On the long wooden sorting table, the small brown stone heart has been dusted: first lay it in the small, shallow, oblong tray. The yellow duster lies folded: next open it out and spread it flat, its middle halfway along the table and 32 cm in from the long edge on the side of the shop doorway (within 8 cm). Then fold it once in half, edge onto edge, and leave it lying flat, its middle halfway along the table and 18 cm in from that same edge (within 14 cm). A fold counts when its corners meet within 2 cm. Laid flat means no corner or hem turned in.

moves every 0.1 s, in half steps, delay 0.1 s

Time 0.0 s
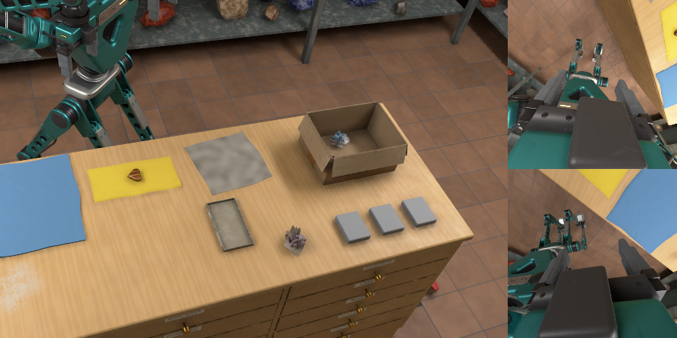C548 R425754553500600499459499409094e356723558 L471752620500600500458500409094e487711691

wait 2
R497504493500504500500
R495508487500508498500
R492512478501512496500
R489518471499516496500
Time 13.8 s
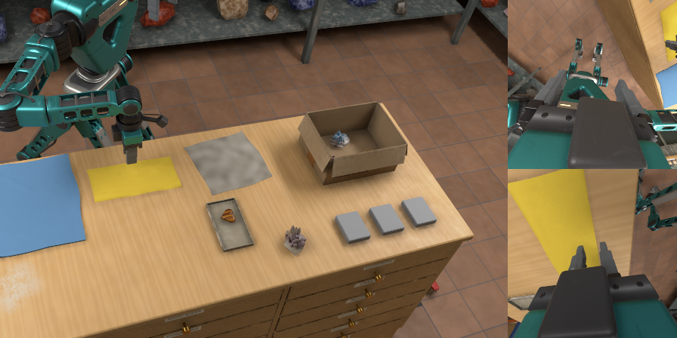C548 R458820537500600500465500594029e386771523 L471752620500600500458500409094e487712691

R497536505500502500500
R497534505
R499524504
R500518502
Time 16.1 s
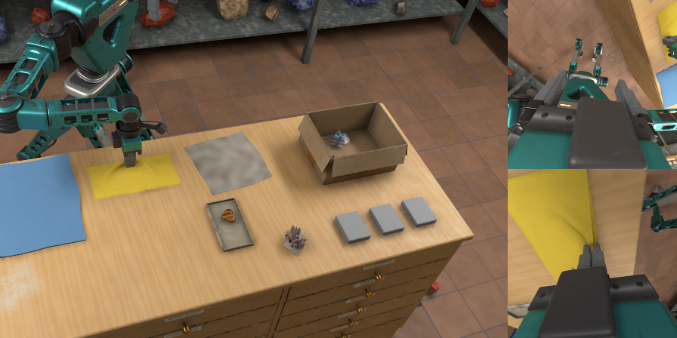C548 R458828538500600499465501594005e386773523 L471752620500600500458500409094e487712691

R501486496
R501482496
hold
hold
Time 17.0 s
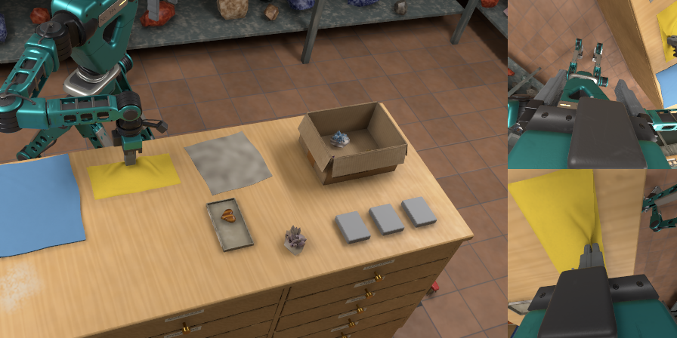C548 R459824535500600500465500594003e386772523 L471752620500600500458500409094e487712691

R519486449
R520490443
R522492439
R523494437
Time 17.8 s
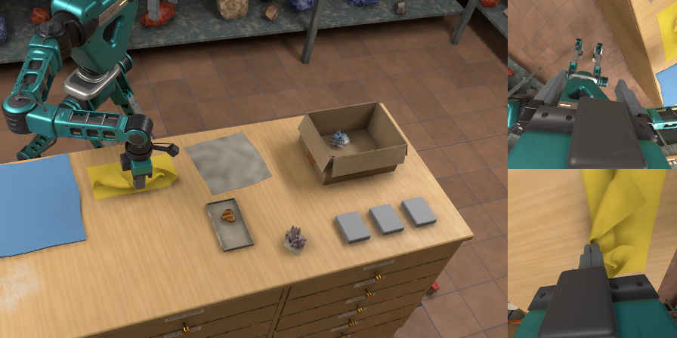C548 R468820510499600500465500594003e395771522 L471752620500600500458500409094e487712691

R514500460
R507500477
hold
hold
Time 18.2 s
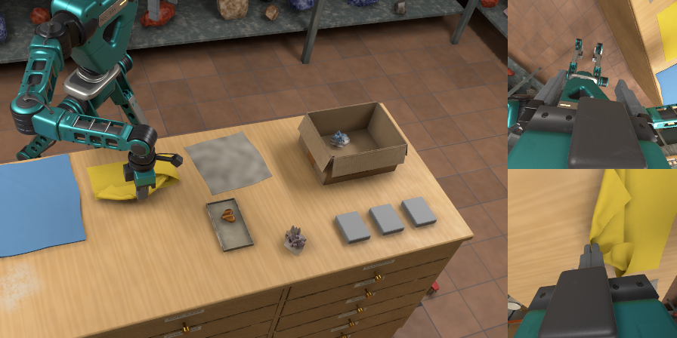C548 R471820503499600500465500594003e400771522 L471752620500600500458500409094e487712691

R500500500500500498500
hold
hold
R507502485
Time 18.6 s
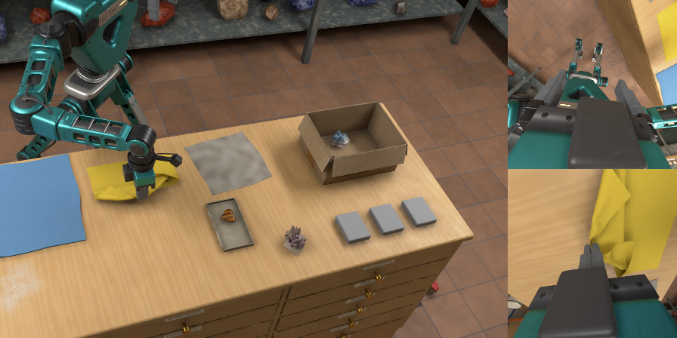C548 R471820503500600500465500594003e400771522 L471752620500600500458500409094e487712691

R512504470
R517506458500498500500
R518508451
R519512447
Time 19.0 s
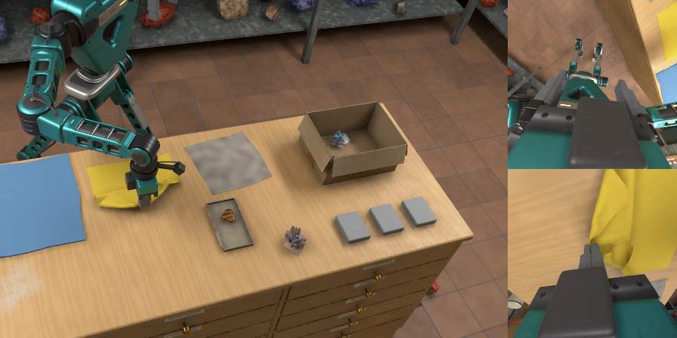C548 R473821496500600501465500594003e404771522 L471752620500600500458500409094e487712691

R521514447
R521516447496500497500
R519518449493500496500
R516518452489500496500
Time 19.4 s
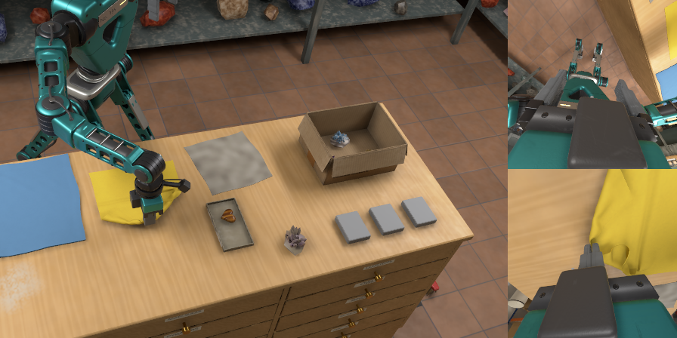C548 R478824484501600499465501594003e414772524 L471752620500600500458500409094e487712691

R514514460487500495500
R512510470488500498500
R509508477492500498500
R505504487
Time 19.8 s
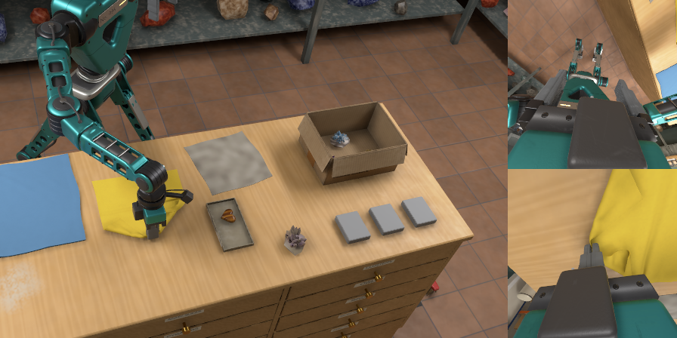C548 R481827476503600491465509593003e420773526 L471752620500600500458500409094e487712691

hold
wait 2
R500502500500500500513
hold
hold
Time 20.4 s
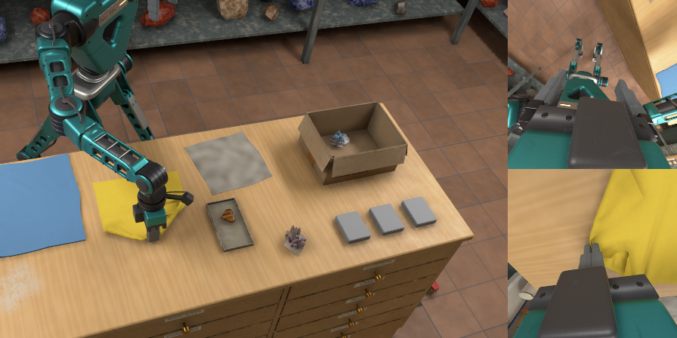C548 R481828475504599491465510593003e422773526 L471752620500600500458500409094e487712691

hold
hold
hold
R503500496496500499500
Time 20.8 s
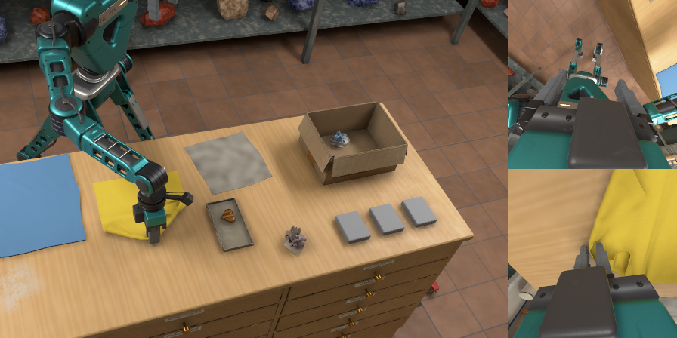C548 R481828475504599491465510593016e422774526 L471752620500600500458500409094e487712691

R504500489493500496500
R506500481491502496500
R506500479491502496500
R508498481491500496500
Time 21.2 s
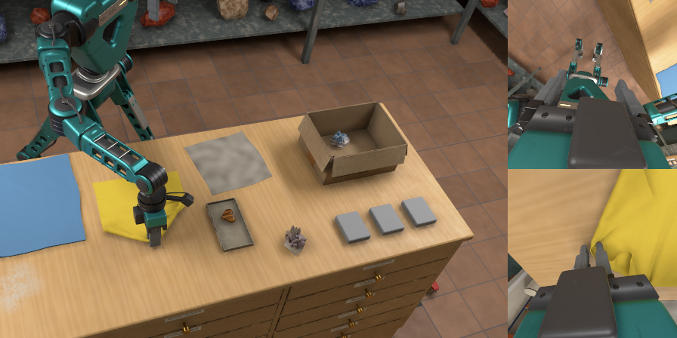C548 R482828472506599485466516593016e421774526 L471752620500600500458500409094e487712691

R505494485489500496500
R504484489490500498504
R502470492496500499500
R495462505502500500500
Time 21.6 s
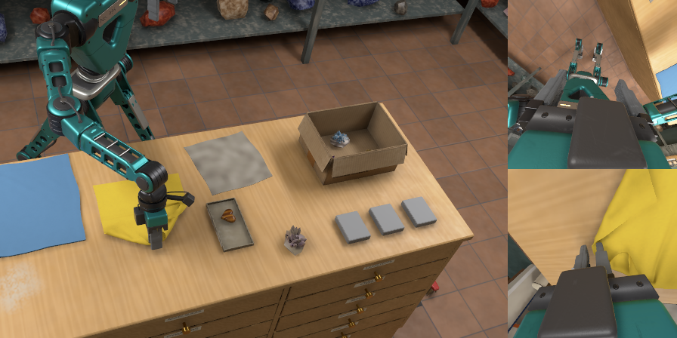C548 R483825469508597479466523591020e420773526 L471752620500600500458500409094e487712691

R481460523506500501500
R461470541511500504492
R441488559517500507500e425490487
R435502569521500508488
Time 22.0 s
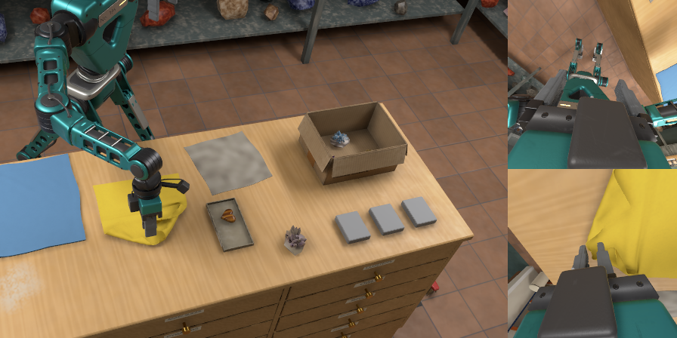C548 R477818476506599484465517592020e414770524 L471752620500600500458500409094e487712691

R438504563519500506500
R450504553517500506500
R461502541513500505500
R476502528509500504500
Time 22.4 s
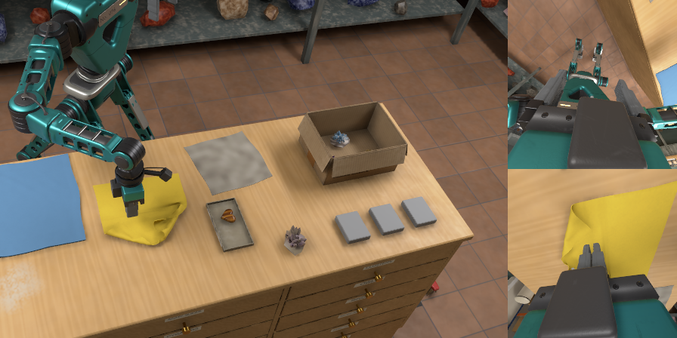C548 R465818488502600497465504594006e399770522 L471752620500600500458500409094e487712691

R489502512
hold
R500502500502500500503
R500500500500498500503
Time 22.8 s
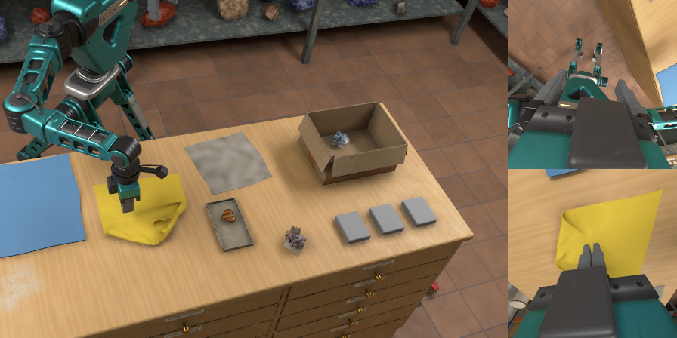C548 R463819491500600500465501594006e396770522 L471752620500600500458500409094e487712691

R500500500500498500503
R500500500500500500500
hold
hold
hold
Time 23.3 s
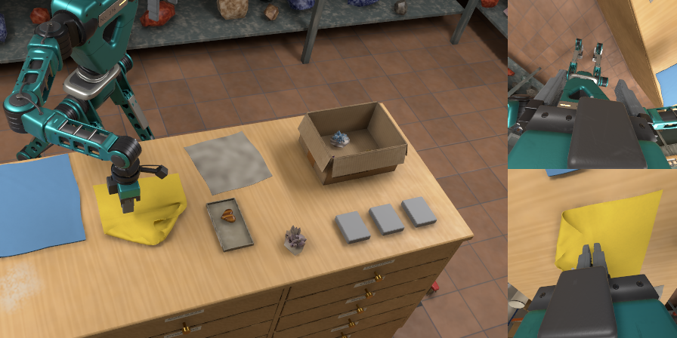C548 R463819491500600500465500594008e396770522 L471752620500600500458500409094e487712691

R498516500495500497503
R496532499487500495503
R496536499485500495495
R497532495487500495500
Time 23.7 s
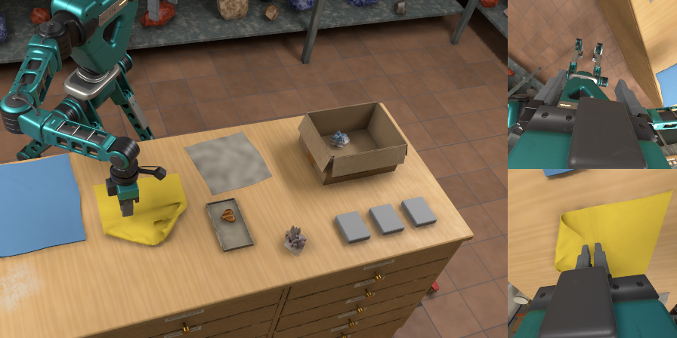C548 R462823490503600493465507593011e394772522 L471752620500600500458500409094e487712691

R494524478491500496500
R491512462
R490504449498500500500
R489500443
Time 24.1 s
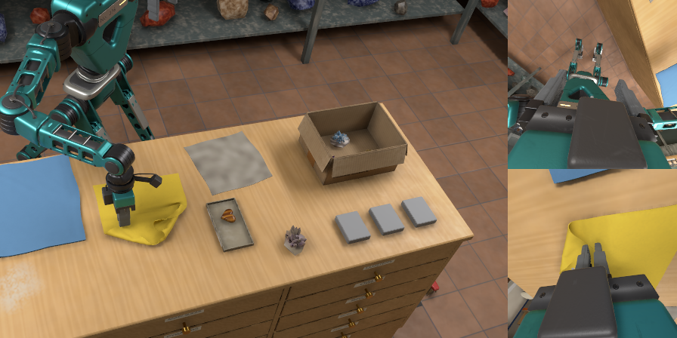C548 R461827485505599488465513593010e391773522 L471752620500600500458500409094e487712691

R488500440
R488500440
R490500439
R490500439
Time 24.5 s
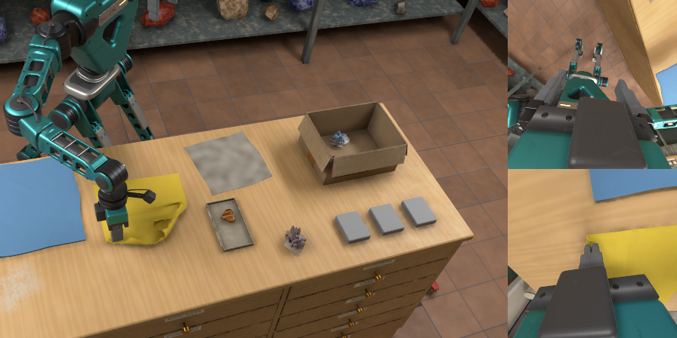C548 R458827471505599488465513593002e396773522 L471752620500600500458500409094e487712691

R488498440
R489494445
R493476464
R499458485498500498500
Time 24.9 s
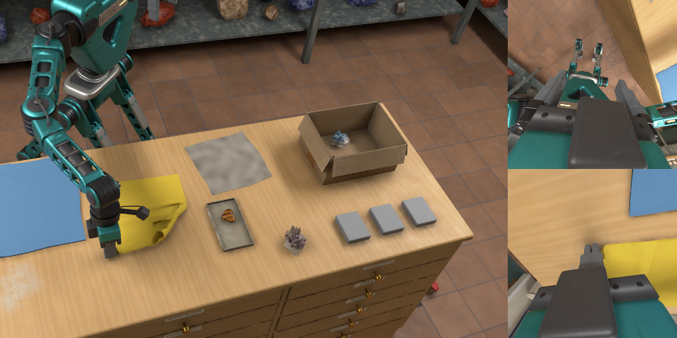C548 R456826459505599488465513593002e406773522 L471752620500600500458500409094e487712691

R509458508495500495500
R517468526491500492500
R527478546489500485500
R536486562487500481500
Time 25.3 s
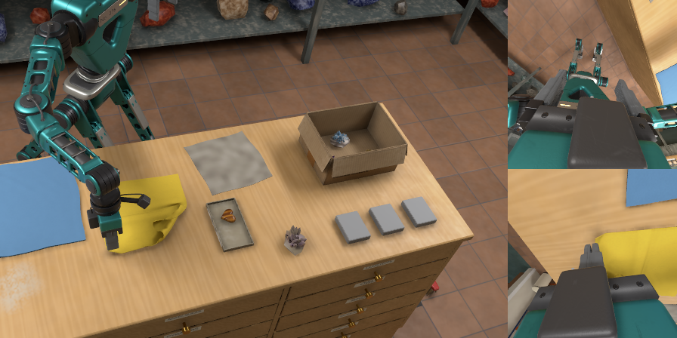C548 R459818462510598483466519592002e402771522 L471752620500600500458500409094e487712691

R542488576486500479500e432500505
R548488583484500476500e442498507
R545496582487500481500
R536508575
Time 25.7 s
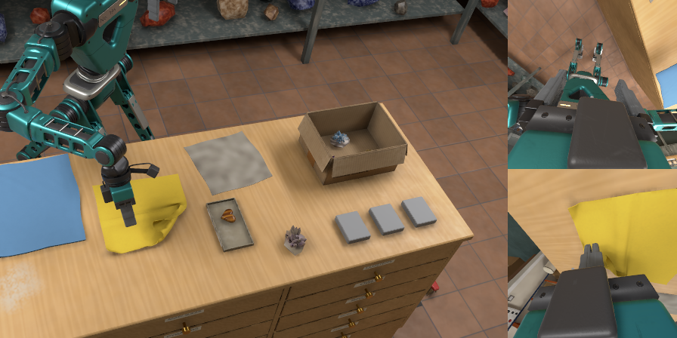C548 R468815479526592472470535589002e387771523 L471752620500600500458500409094e487712691

R527516560498498498500
R521516547
R511510529
R504504511
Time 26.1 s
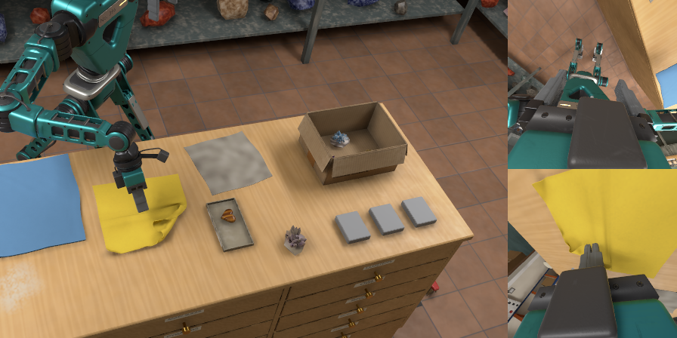C548 R473818491528591470470538588002e386772523 L471752620500600500458500409094e487712691

hold
hold
R502508500507500506500
R504514503512500511500
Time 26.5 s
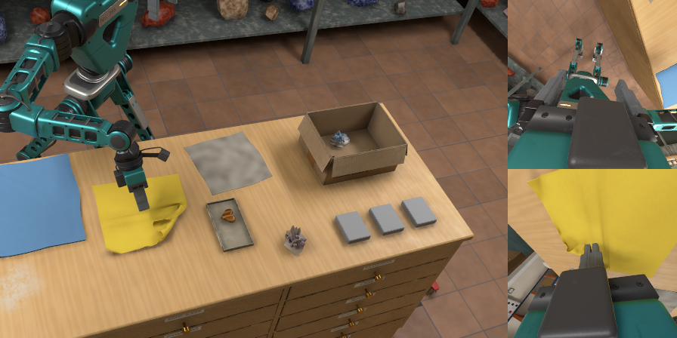C548 R473818492528592471470537588002e386772523 L471752620500600500458500409094e487712691

R505518503514500513500
R504518503514500513500
R502516502514500513500
R504516503512500513500
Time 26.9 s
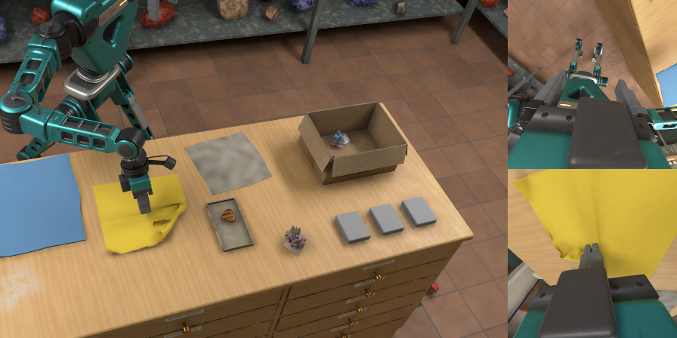C548 R474822493518596481467524591002e392772522 L471752620500600500458500409094e487712691

R504516503512500511500
R504516503514500513500
R504516501514500513500
R510514500512500511500
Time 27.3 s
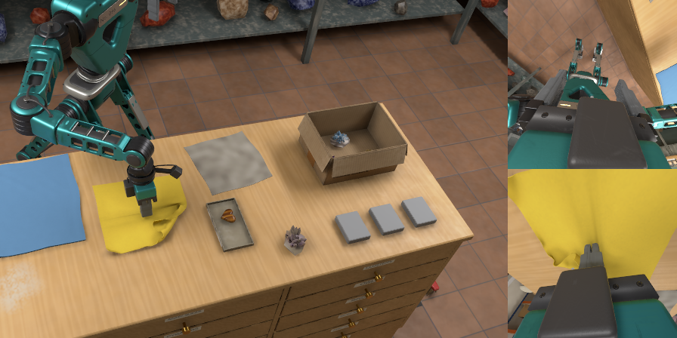C548 R475826493509599491465511593002e400772522 L471752620500600500458500409094e487712691

R524508493507500506500
R540504484502500502500
R548502477
R550500475
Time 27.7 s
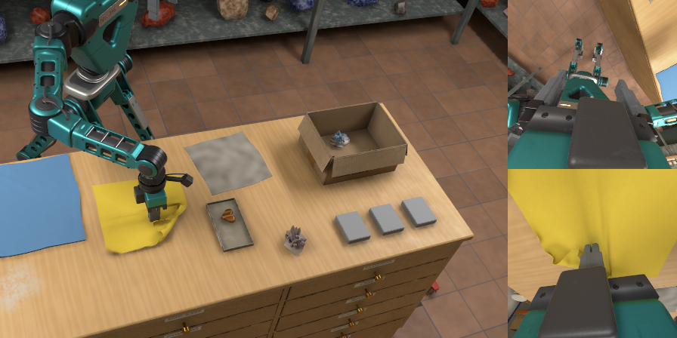C548 R482828491504600496465506593002e410772523 L471752620500600500458500409094e487712691

R552498476496500497500
R552498476495500495500
R550500475491500492500
R548500477489500492500
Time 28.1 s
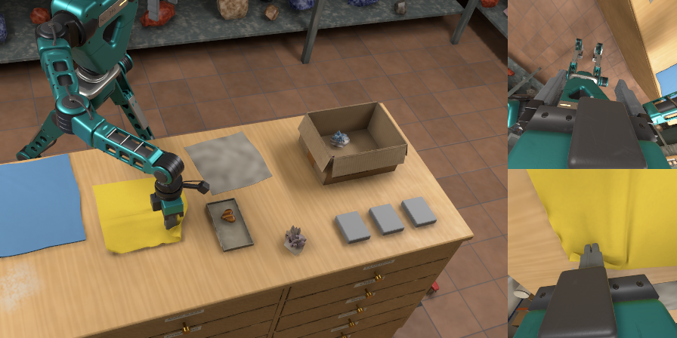C548 R493828486507600494465508593002e425773527 L471752620500600500458500409094e487712691

R543498478488500489500
R541498480484500487500
R538498481484500487500
R536498483486500487500
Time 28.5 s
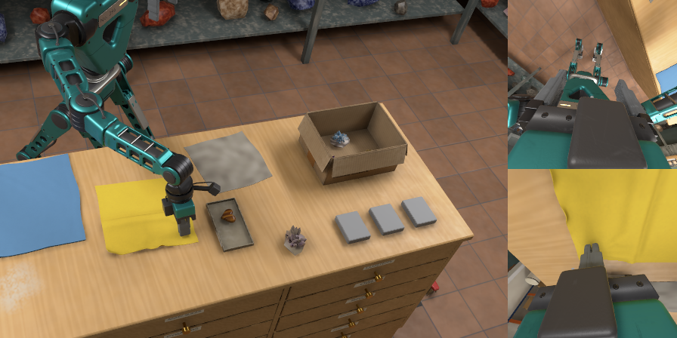C548 R502827481515598484466520592002e433773531 L471752620500600500458500409094e487712691

R534498482486500487500
R532498484484500487500
R531498486484500487500
R527494485488500487500
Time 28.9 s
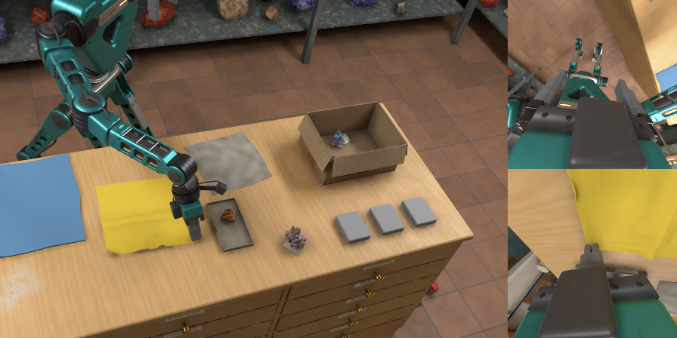C548 R510827478525593474469533589002e434774532 L471752620500600500458500409094e487712691

R520480490492500490500
R511464496
R496458501500500500500
R484462507507500506500
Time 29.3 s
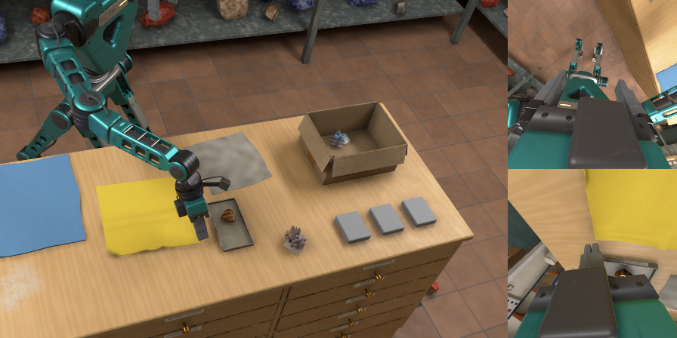C548 R513822476530590469471539587002e435773532 L471752620500600500458500409094e487712691

R462470515514500513500
R446478526519500518500
R440482527520500520500
R444482525521500518500
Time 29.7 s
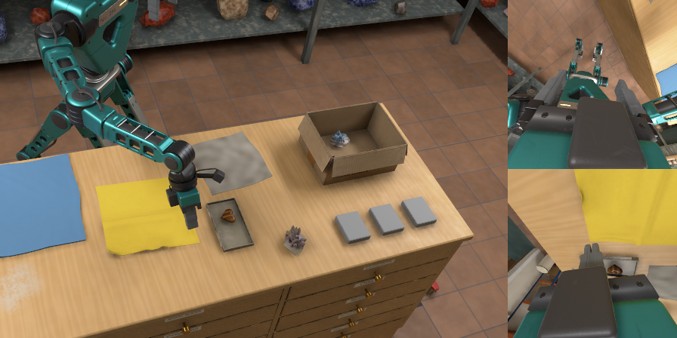C548 R504815480520596479467527591002e432769530 L471752620500600500458500409094e487712691

R455486520517500516500
R466490516512500513500
R480494508507500507500
hold
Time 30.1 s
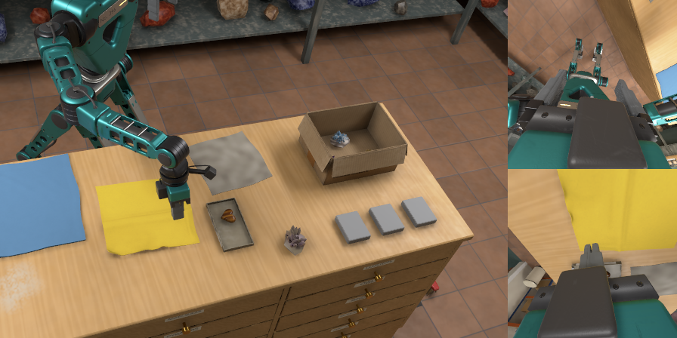C548 R495812484510599489465513593002e429767529 L471752620500600500458500409094e487712691

hold
hold
R477506491502500502500
R451512480504500503500
R433516470504500503500
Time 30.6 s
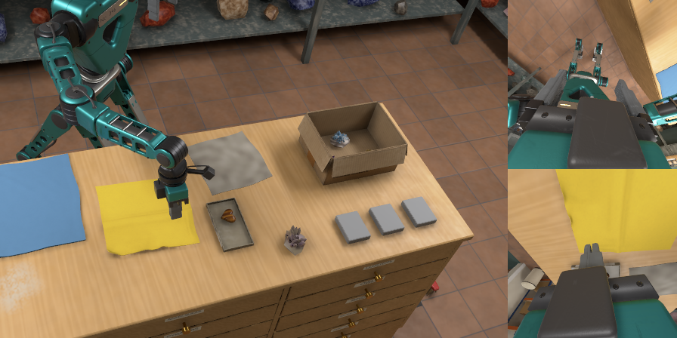C548 R493813483509599490465512593002e427767529 L471752620500600500458500409094e487712691

R425518466503500505500
R421518466503500505500
R419518465503500505500
R423518466503500505500
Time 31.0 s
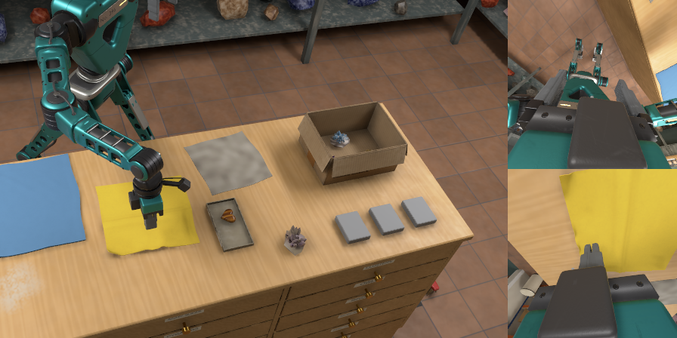C548 R477817476506600493465509593002e416769525 L471752620500600500458500409094e487712691

R433516470503500505500
R448516473
R462518478502500502500
R475522481
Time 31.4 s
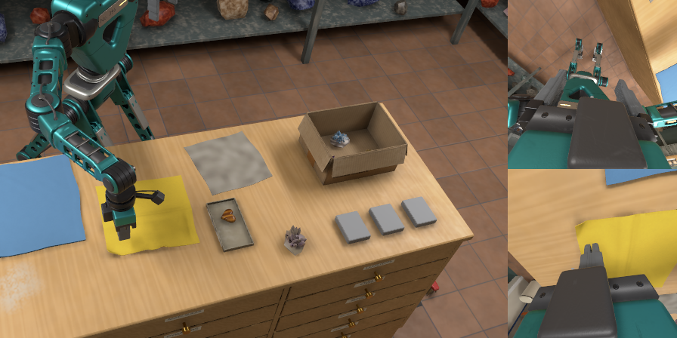C548 R462820469503600495465506593002e409770523 L471752620500600500458500409094e487712691

R486524481
R491526482
R493524484
R496520489
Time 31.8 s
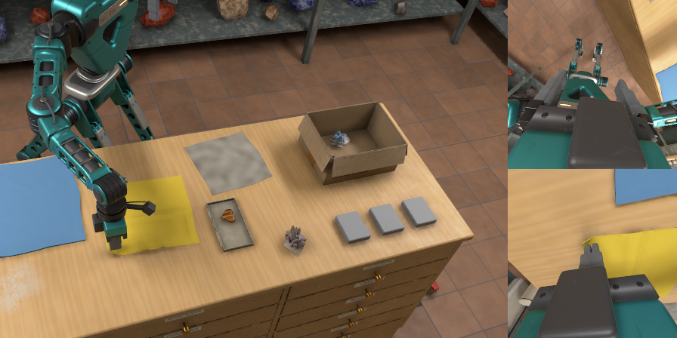C548 R458826464502600496465505593002e410772523 L471752620500600500458500409094e487712691

R497516493
hold
R498502500
R500486500
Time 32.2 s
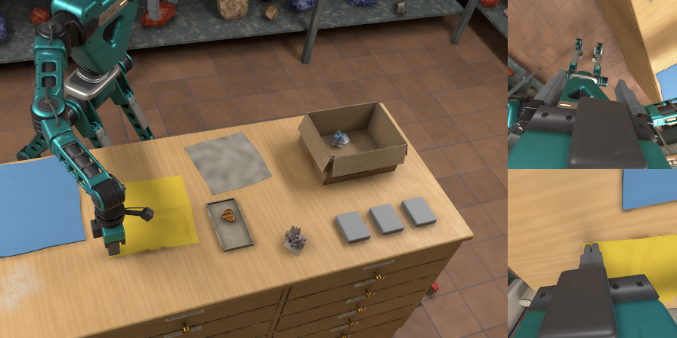C548 R458828463502600495465505593002e411773523 L471752621500600500458500409094e487712691

R499468504500500500505
R500454512500496500500e484474499
R494454521500492500507
R485468544502482500500
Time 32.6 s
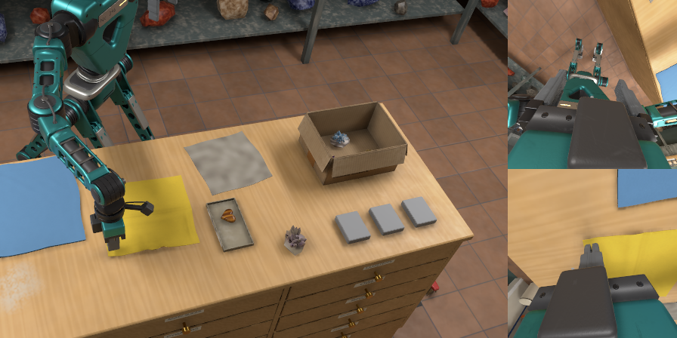C548 R458822464502600495463505593003e409770523 L471752620500600500458500409094e487712691

R475484562502470502504
R471492572502466502500
R472494576504466501504
R470496576504464501500
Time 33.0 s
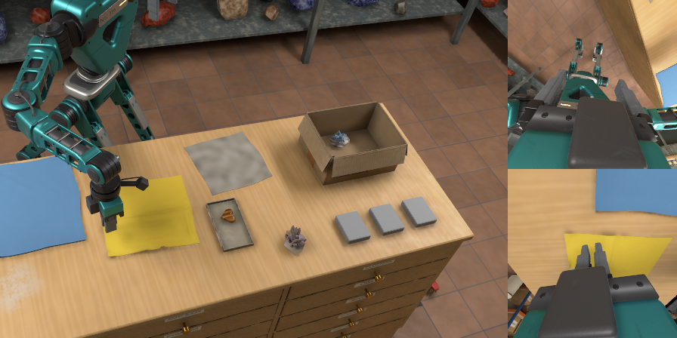C548 R453817476502600496446504584012e393769522 L471752620500600500458500409094e487712691

R471496574504464503505
R471494574504464503500
R472494576504464503504
R471496574504466503500
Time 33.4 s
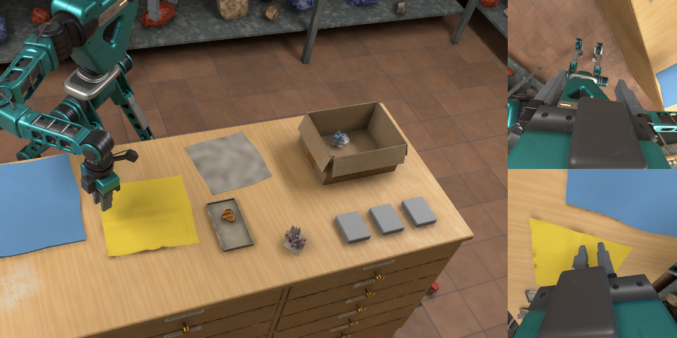C548 R446816493501600498425502567021e379771524 L471752620500600500458500409094e487712691

R472498570504468501500
R475510562504476501500
R481522555502486500500
R485526544
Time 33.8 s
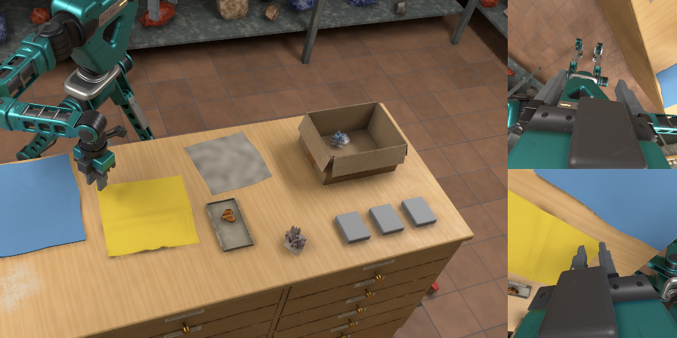C548 R440817508501600500412501548025e370773527 L471752620500600500458500409094e487712691

R488522530
R493514517502500502500
hold
hold
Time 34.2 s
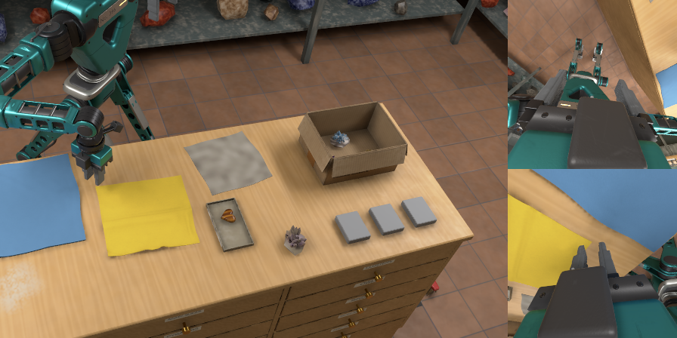C548 R437821515500600500411500546025e365774529 L471752620500600500458500409094e487712691

hold
R500516498
R503532496500500498500
R503532496
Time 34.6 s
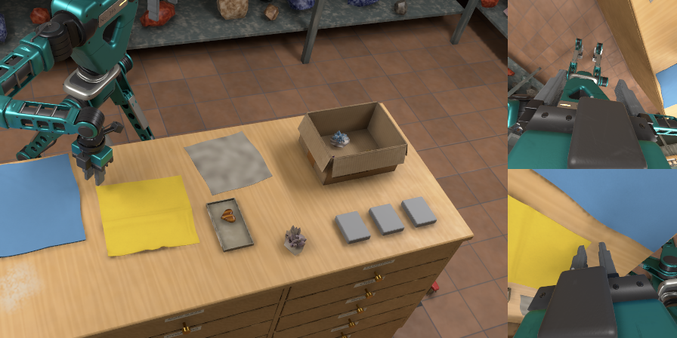C548 R437823515500600500411500546025e366774529 L471752620500600500458500409094e487712691

R501524496
R500516498
R500512500
R500508500
